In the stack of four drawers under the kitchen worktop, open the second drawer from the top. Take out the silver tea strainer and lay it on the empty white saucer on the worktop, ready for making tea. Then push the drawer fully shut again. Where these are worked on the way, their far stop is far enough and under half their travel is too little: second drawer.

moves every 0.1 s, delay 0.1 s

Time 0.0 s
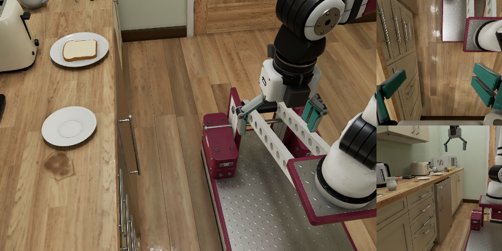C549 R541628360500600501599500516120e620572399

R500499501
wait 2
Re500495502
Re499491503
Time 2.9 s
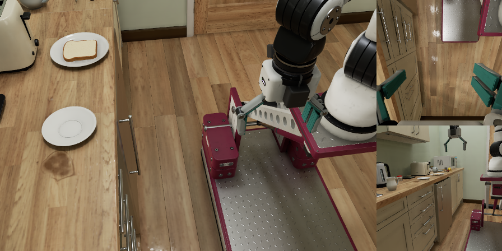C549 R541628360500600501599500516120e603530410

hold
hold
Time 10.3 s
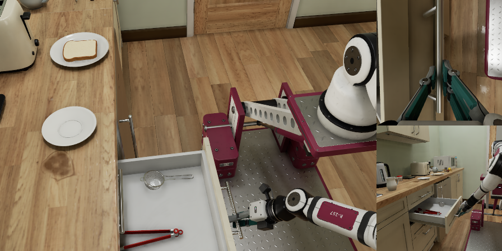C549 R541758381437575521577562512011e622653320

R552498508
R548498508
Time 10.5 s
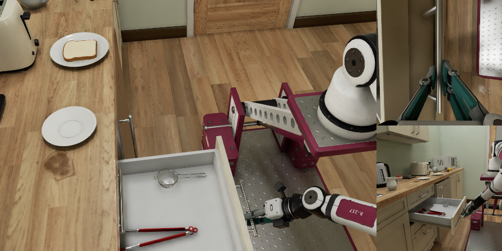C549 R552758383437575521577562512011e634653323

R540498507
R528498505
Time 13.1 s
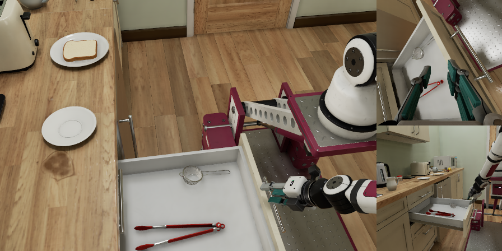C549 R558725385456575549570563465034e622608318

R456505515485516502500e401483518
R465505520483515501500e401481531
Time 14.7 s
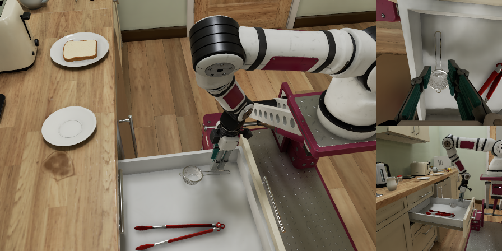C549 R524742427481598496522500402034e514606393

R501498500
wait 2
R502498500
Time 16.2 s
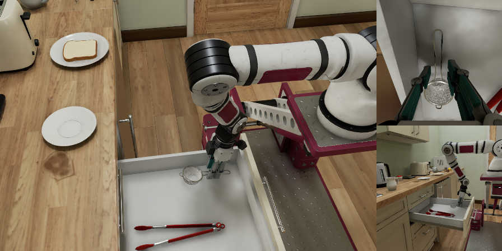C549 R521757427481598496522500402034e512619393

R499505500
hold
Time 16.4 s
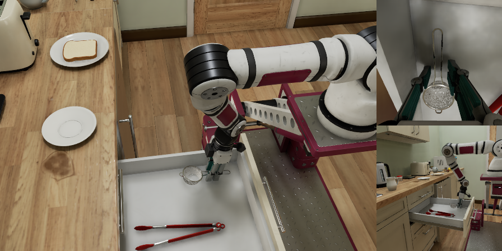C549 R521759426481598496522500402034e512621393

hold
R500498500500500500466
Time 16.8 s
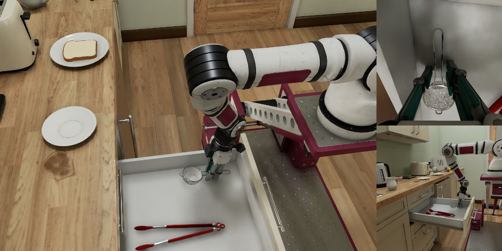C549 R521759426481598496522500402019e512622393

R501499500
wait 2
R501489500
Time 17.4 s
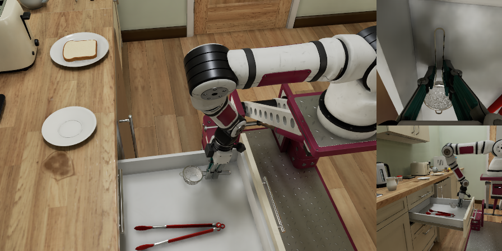C549 R521758426481598496522500402017e512620393

R499458501500499500500e507459500
R498451502500497499500
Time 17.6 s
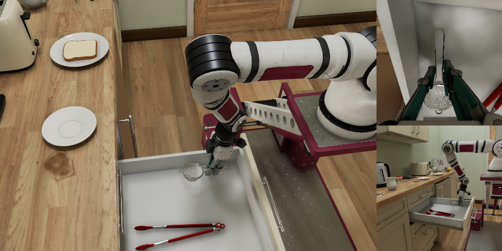C549 R521751426481598496523500403017e513614393

R497448502500496499500
R497444503500495499500
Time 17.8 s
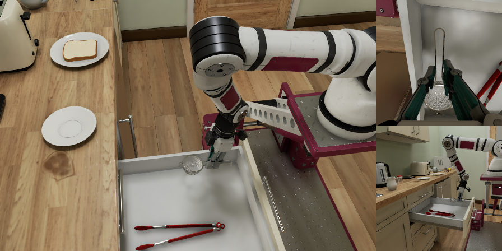C549 R520741427481598496525500403017e515603393

R497444504500495499500
R497443504500495499500
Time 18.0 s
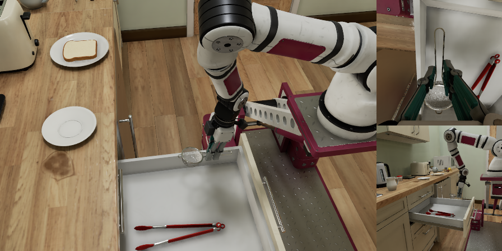C549 R520729427482598495528501404017e519589396

R497444503500495499500e538437520
R497448502500495499500
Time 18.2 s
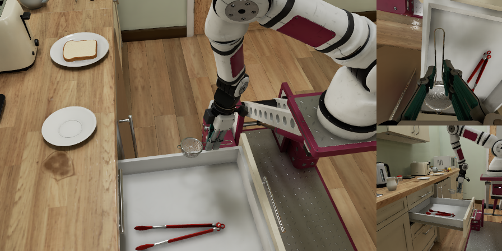C549 R519717428483598495532500405017e526575400

R496451502500496499500
R492454503500496499500e541458516
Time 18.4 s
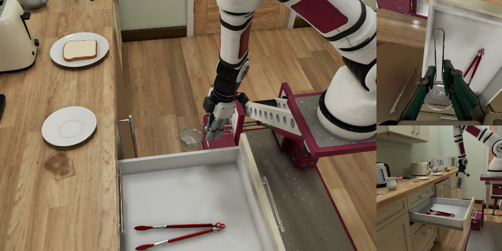C549 R518706428483598494535500406017e535562405

R488459503501496499500e531473492
R486461501501495499500e525482474
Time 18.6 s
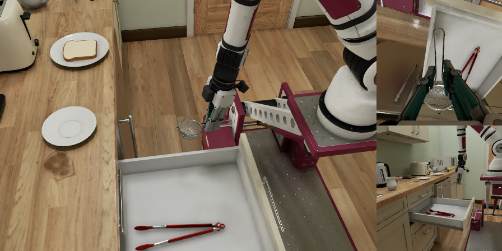C549 R517696429484599494538500408017e544553409

R478459500500495499500e521488469
R469458500500495499500
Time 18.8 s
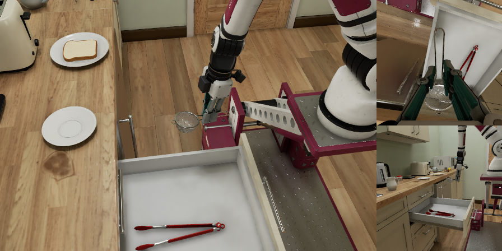C549 R514688429485599494541501409017e550548404

R461461500501494499500
R454467499501494499500
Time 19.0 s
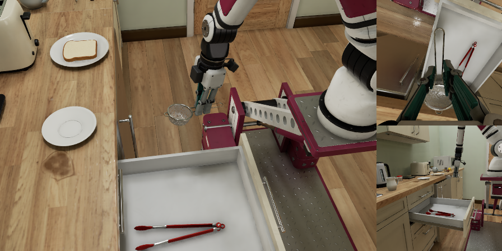C549 R508679429486599493545500411017e554547398

R449476498501494499500
R447484497500495499500
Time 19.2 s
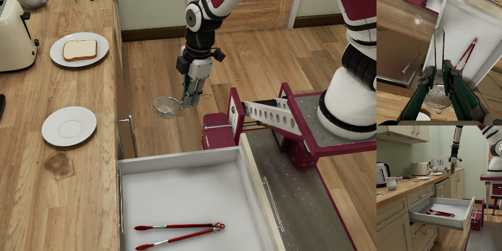C549 R498672428487599493549501413017e554548394

R445489496500495500500e474522496
R444493497500496500500e472524500
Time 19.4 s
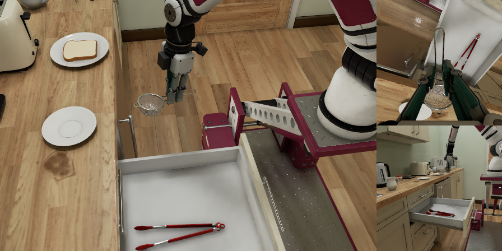C549 R486668427489599493552500415017e549552391

R445497495500496501500e471528500
R445501495500496501500e470532502
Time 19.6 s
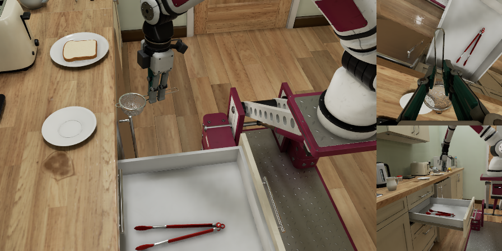C549 R474667426490599493555500416017e543557391

R445503495500496501500e469535505
R446504496500497500500e469537509
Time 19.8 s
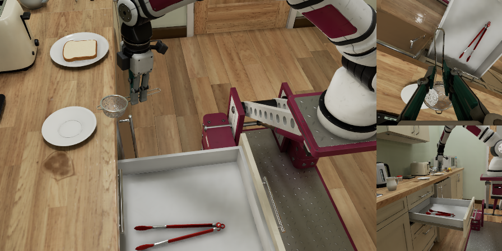C549 R462667425490599493557500418017e536565391

R447504496500497501500
R450504496500497501500
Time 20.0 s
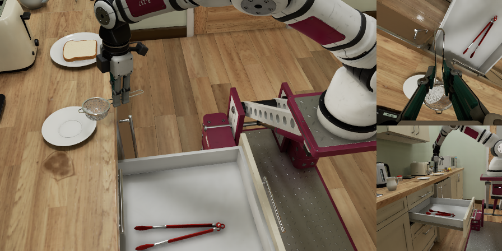C549 R450668423491599494559500420017e529573392

R461502496499497501500
R474502497
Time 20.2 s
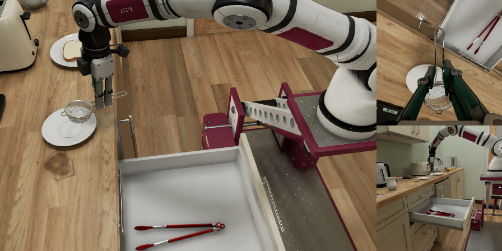C549 R439669422492599494561500421017e523582395

R487500499
hold
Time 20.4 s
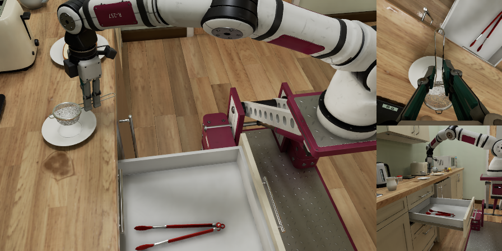C549 R433670421492599493562500422017e519588398

hold
R497504500
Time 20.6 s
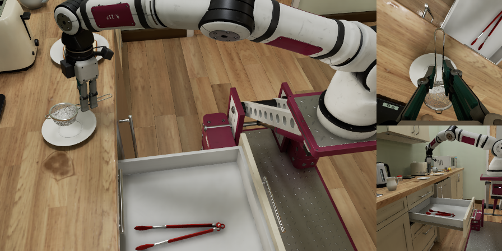C549 R432670421491599493562500422017e519589398

R493510500
R491514501
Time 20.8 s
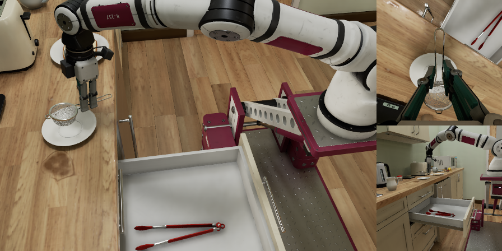C549 R431671421491599493562500422017e518590399

R491516501
R492516501
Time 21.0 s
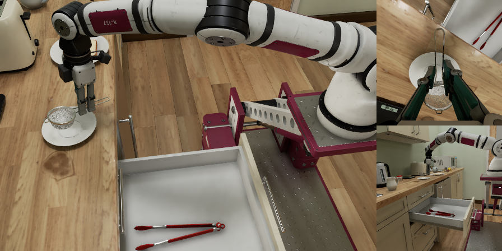C549 R429674421491599493562500422017e517594400

R495514500
R498511500
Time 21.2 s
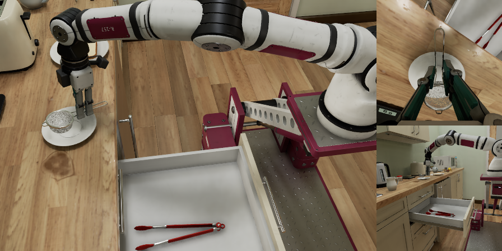C549 R427678421491599493563500422017e515598401

R500508501
R500504501
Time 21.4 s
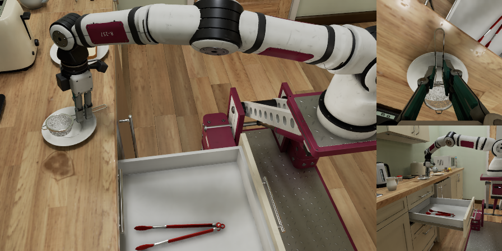C549 R426681421491599493562500422017e514600401

R500500501500500500514
R501498500500500500512
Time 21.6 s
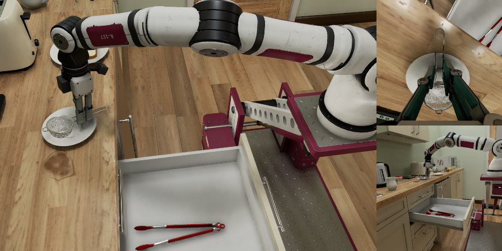C549 R426683421491599493562500422017e514601402

hold
hold
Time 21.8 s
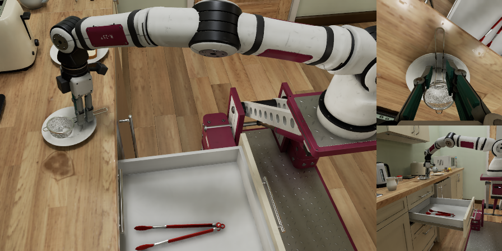C549 R426683421491599493562500422029e514601402

hold
hold
R501490501
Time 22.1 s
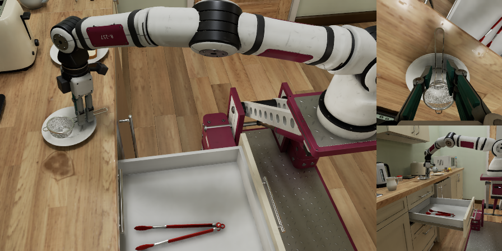C549 R426683421491599493562500422029e514601402

R503480501500499500503
R511470499501498500503e510474494
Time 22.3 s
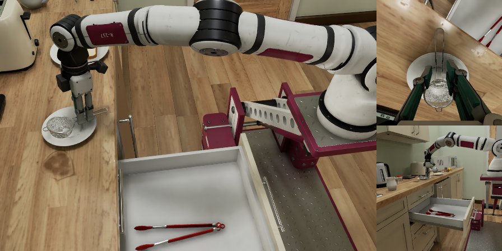C549 R426680422491599493563500422029e514600402

R520468494503497500495
R532481484505494501500
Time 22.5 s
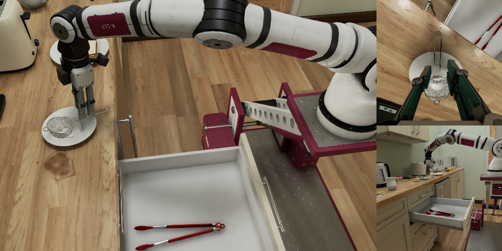C549 R429674421491599494564501423032e516595401

R544499476507491501488
R552510470508490500500
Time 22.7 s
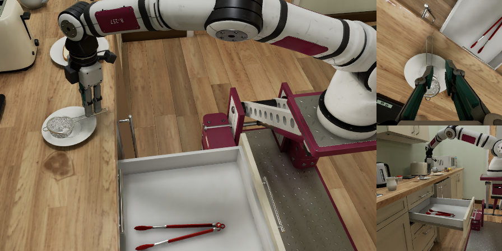C549 R437671417490599497568505427021e521586394

R556513468509489500497e535468457
R558515466509488500500e537472459
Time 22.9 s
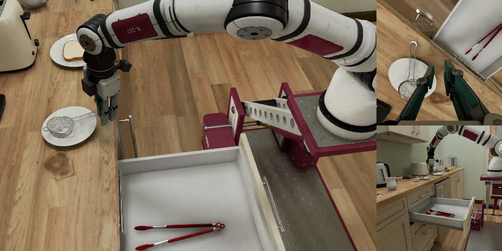C549 R448674411489599502573510433017e528578384

R557516466510488500496e537478461
R556516466510488500500
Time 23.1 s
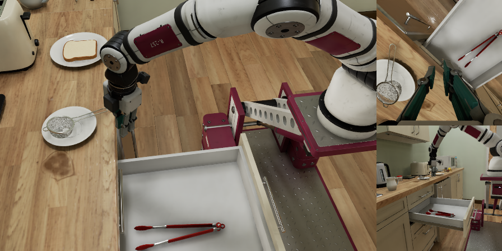C549 R461677404488599508579514440014e537571376

R558515466510488500497
R556515468509489501500
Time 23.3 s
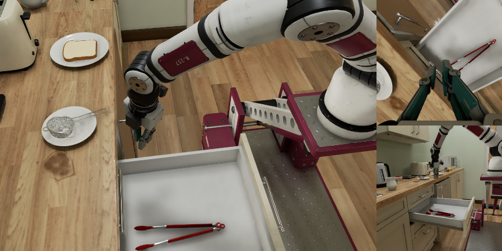C549 R473681396486598514584519449010e545567368

R556516468509488501500
R558516467509488500500
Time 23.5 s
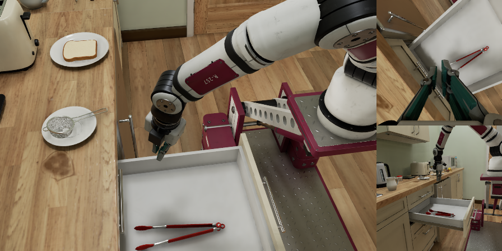C549 R485685390483597519588523458009e554565360

R559516468509488500500
R558518472509489500500
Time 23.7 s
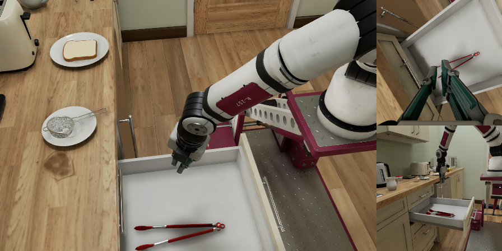C549 R498689383481595524591527468009e563564353

R557520476509490500491
R558521479508490501500
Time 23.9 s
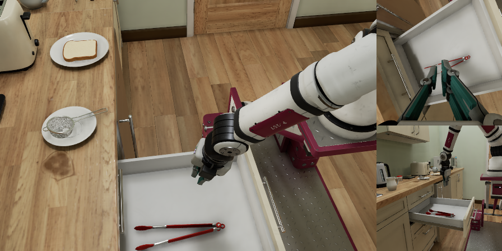C549 R511693377478593529593529478009e574566345

R559521480508490501500
R560521483508490500500
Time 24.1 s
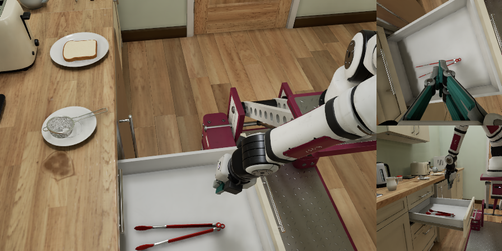C549 R524698373474591532594531487000e585570338

R561522486508490500500e558522477
R561524488507490500500e560525482
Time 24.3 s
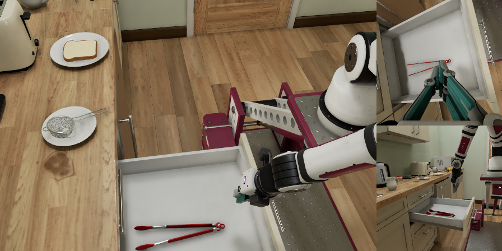C549 R537703369471589536595532496000e598575331

R560526490507491500500e566531485
R560527492506491500500
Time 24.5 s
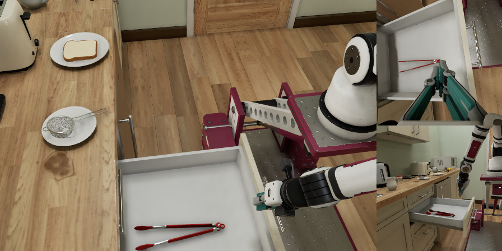C549 R550709367468587538594533505000e611580328

R559527493506491501500
R555531498503492501500
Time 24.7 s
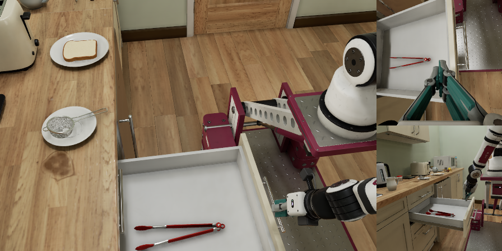C549 R564715365464584540593533513000e627588326

R547536503500493502500
R536542509496493503500
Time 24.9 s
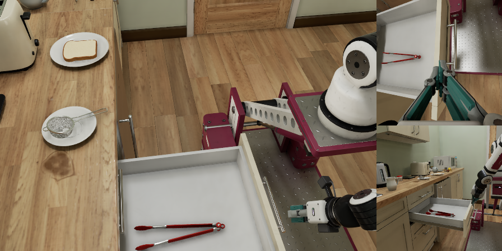C549 R575722366461583540592534519000e643596327

R526547515492494503500e464528479
R512545520488496503500e432536471
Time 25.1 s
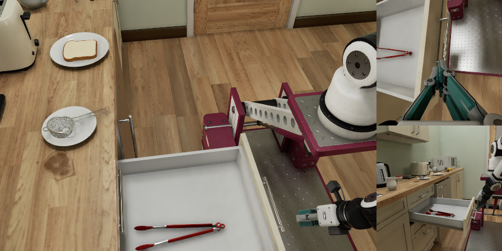C549 R582732368456583535589538523000e648604327

R506544520485497503500e430552474
R500539520485498503500e448561485
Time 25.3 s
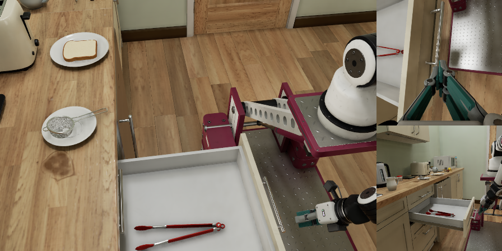C549 R584743373452584526588543522000e635612321

R496536520486499502500e464566494
R496529518488499501500e471557500
